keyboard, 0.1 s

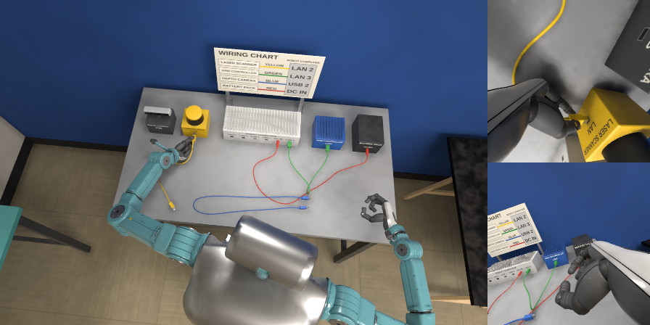R 452 1253 374, -74 50 44, 49 -4 87, 8, tips 18 30 106, 18 64 108, 7 43 74. L -222 1394 714, 59 9 80, -2 -99 13, 2, tips 15 -34 124, 17 -57 126, 7 -45 63. Base. Camera 1434, 1 92 40, 100 -1 0

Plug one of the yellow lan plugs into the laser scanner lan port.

L> d1 w2 k1 x2
